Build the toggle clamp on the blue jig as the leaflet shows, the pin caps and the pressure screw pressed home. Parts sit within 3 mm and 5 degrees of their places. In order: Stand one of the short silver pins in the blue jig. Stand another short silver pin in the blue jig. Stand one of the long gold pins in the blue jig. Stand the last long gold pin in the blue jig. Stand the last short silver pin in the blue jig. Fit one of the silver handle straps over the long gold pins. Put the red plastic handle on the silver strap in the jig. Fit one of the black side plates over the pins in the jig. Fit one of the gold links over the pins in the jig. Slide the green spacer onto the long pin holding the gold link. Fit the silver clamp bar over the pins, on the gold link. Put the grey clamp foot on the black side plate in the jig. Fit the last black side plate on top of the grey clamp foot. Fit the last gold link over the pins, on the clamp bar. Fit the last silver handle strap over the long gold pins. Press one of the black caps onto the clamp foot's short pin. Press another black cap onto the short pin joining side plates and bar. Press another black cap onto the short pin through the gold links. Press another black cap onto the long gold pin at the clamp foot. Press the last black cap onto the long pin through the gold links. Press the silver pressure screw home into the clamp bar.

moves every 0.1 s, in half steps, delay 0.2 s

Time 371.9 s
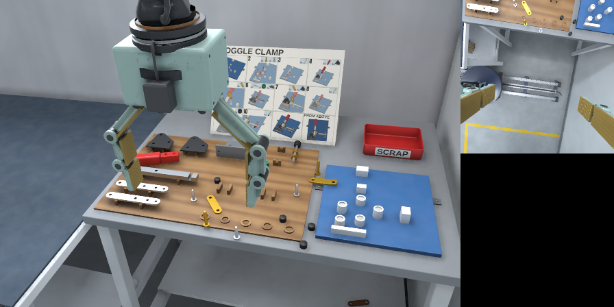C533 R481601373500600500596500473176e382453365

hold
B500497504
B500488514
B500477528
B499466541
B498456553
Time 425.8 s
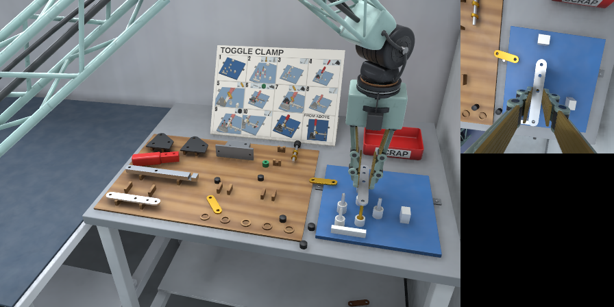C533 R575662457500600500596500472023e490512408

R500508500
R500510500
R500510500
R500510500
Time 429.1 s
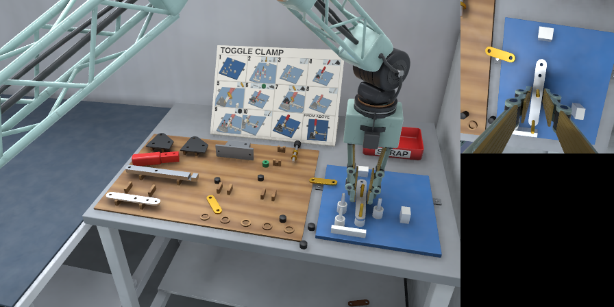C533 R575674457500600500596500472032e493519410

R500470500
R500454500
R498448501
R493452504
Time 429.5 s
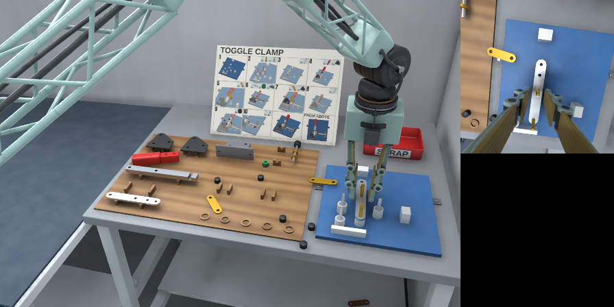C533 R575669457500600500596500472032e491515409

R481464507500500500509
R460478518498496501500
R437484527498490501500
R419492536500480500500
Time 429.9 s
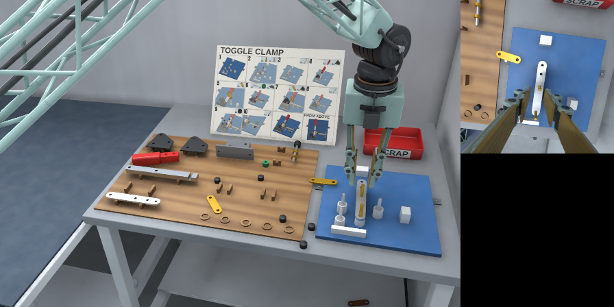C533 R572660458500600500596500473032e486508409

R411496536500470500500
R409500537499466503500
R415504536499464503500
R415506536499464503500
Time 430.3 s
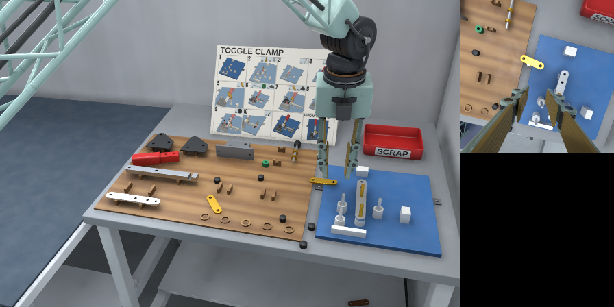C533 R554658466501600500600499490041e475499414

R415504536499464503500
R414504534500464504500
R414504534500462504500
R415502536499464503500
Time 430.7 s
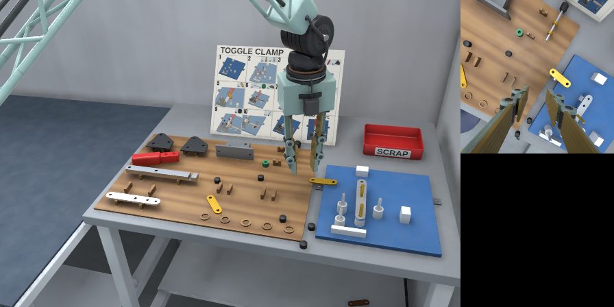C533 R535660474501600500598499518041e466494420

R415504536499464503500
R415506536500464504500
R415504536502464504500
R415504536501464502500
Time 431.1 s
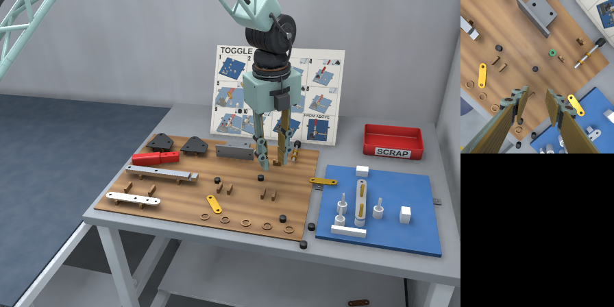C533 R516661482501600500589499546041e456490426

R415504536499464503500
R413506537499464503500
R415504536502464504500
R414504534502464504500
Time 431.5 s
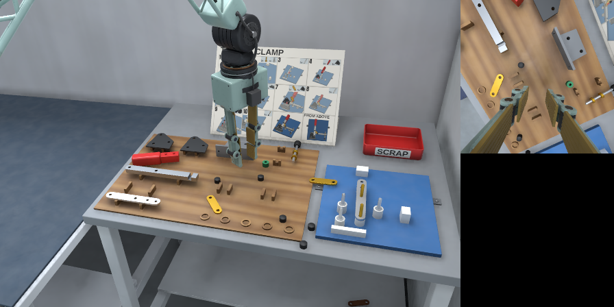C533 R497662491501600500573500569041e445487433

R415504536499464503500
R415504536499464503500
R415504536501464502500
R415504536502464504500
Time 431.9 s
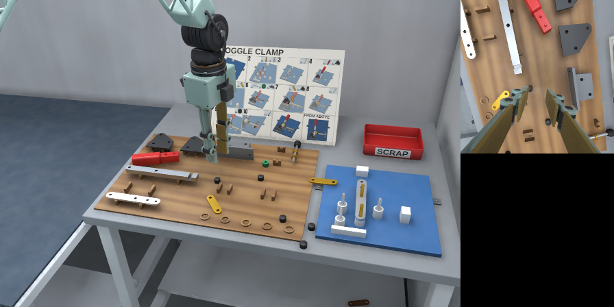C533 R478663499501600499550500586041e434486439

R413504537502464504500
R417504535501464502500
R414506534499464503500
R415508536500466504500
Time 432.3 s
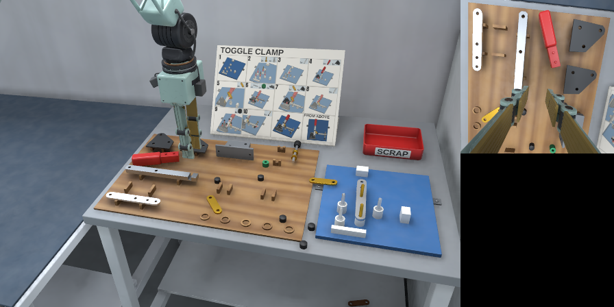C533 R459663507501600500524500597041e423485444

R419508534502468504500
R428508529501476502500
R439510526501486502500
R453514521502492504500
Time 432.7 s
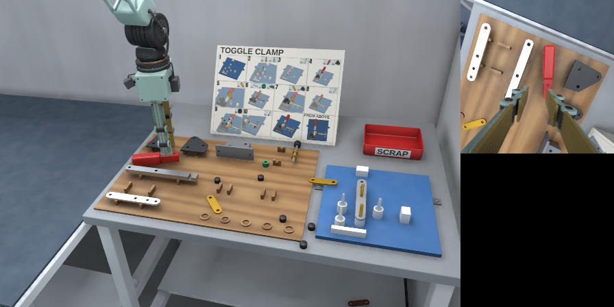C533 R441665515501600500499501600041e412486450

R465514515502496504500
R478512509
R489510505
R498506501
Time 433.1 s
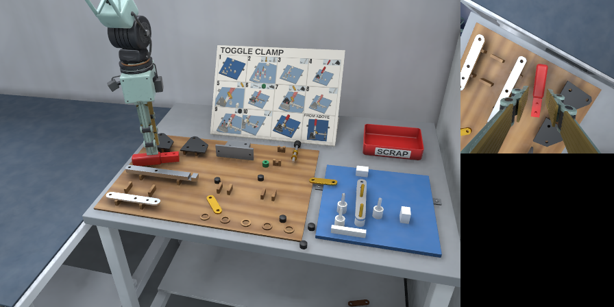C533 R431668519501600499493501600041e408488454

R500504500
hold
hold
R500512500
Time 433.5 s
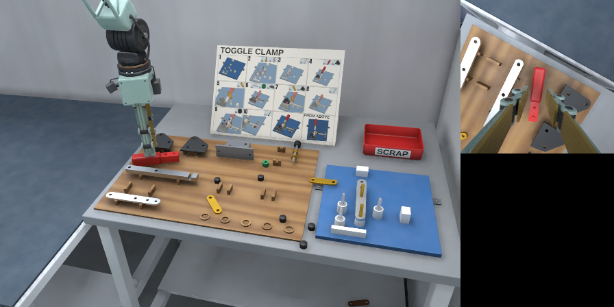C533 R430669519500600500493500600041e408489454

R499524498
R500534500
R500534500
R500526500
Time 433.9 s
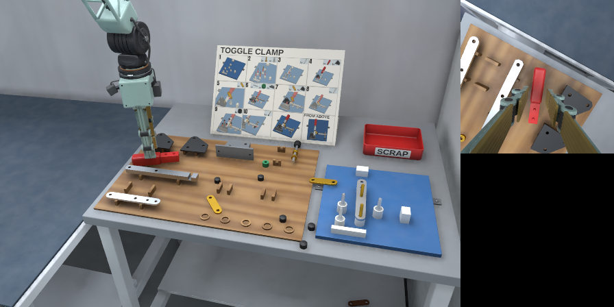C533 R430673519500600500493500600041e409491457

R499518498
hold
hold
hold
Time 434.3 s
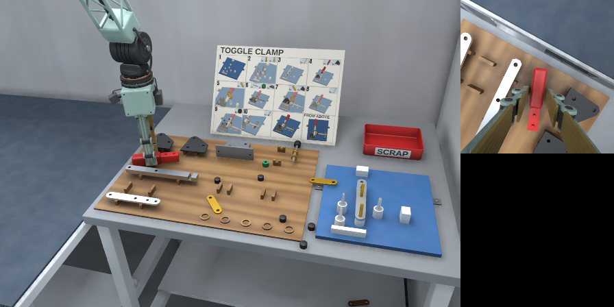C533 R430678519500600500493500600041e410494459

R500500500500500500460
R500502500500500500460
R500500500500500500460
R500500500500500500461
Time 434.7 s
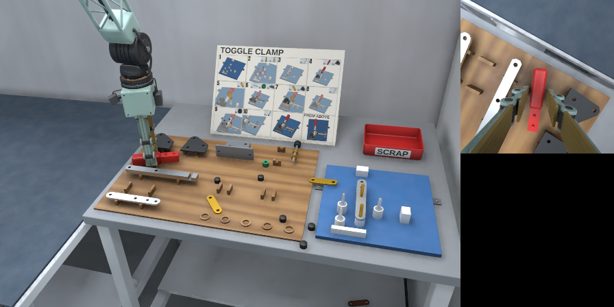C533 R430678519500600500493500600041e410494459

hold
hold
R500496500
R502484499
R504470500
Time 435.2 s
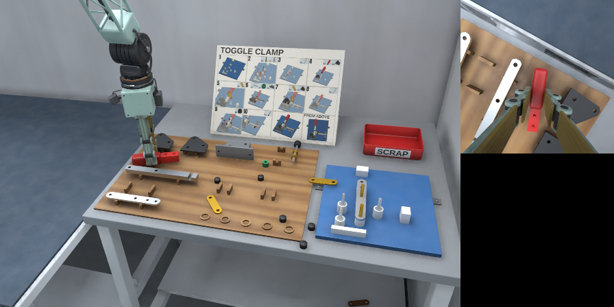C533 R430678519500600500493500600029e410494459

R513460498
R524458495500502500500
R540460491500508500500
R555468488500514500500
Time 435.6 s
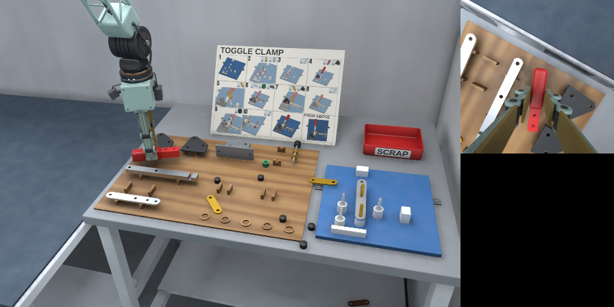C533 R432671519500600500493500600029e410489454

R572480484498520501500
R583486483498528501500
R589490482499534498500
R593494480499536498500
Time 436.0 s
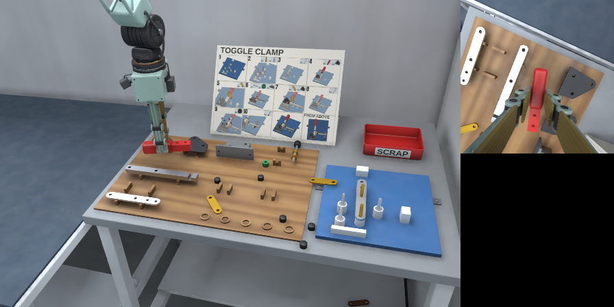C533 R446665515499600500506500600029e419487449

R595496479501536497500
R595498479499536498500
R593498480498536496500
R593498480498536496500
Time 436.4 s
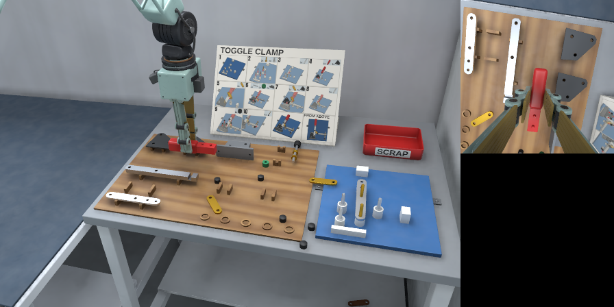C533 R466664511498600500534500594029e431489444

R593498480500536496500
R593496480500536496500
R592498479501536497500
R593498480501536497500
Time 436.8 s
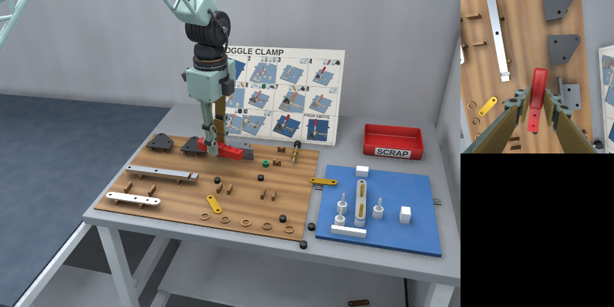C533 R487663506499600500559501581029e443493440

R593498480501536497500
R593496480498536496500
R593496480498536496500
R593498480501536497500
